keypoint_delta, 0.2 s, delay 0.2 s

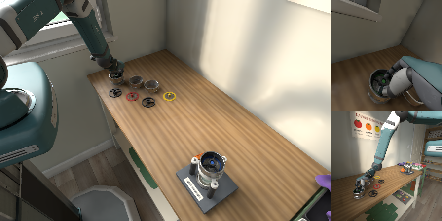R -280 671 921, -27 95 18, 56 0 83, 15, tips 15 26 125, 15 68 126, 6 43 72. Camera 718, 0 72 69, 100 0 0

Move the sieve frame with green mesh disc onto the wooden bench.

R499492501500500495504500502t500500500i500500500m500500502
